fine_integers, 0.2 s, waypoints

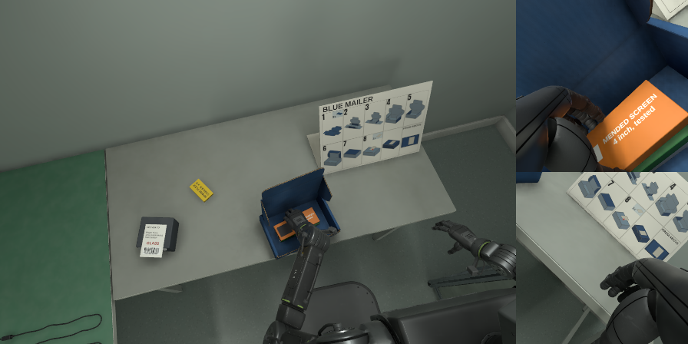R 275 -302 882, 7 10 -99, 97 21 9, 76, tips 13 -5 105, 18 84 105, 4 84 105, -10 84 102, -23 83 88. L 435 161 844, 2 1 -100, -97 -23 -2, 53, tips 13 -8 104, 18 -74 106, 4 -74 105, -10 -74 102, -23 -69 92. Base. Camera 182 321 1947, 40 -5 -92, -19 -98 -3
27453,-30176,88219,-19628,-24317,-1960,7627,1291,-488,10477,1816,8402,10503,358,8396,10545,-1046,8383,10240,-2331,8336,8822,43456,16068,84386,-24535,19321,-152,5328,1313,-767,10449,1815,-7357,10568,384,-7354,10536,-1028,-7350,10202,-2278,-6947,9175,0,0,0

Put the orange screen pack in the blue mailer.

27466,-30212,88200,-19553,-24408,-2020,7601,1276,-485,10477,1819,8431,10513,271,8412,10582,-1045,8346,10238,-2322,8308,8855,43337,16182,83812,-24545,19329,-239,3922,1308,-869,10441,1814,-7359,10668,383,-7356,10628,-1028,-7356,10300,-2287,-6993,9174,-32,-41,2
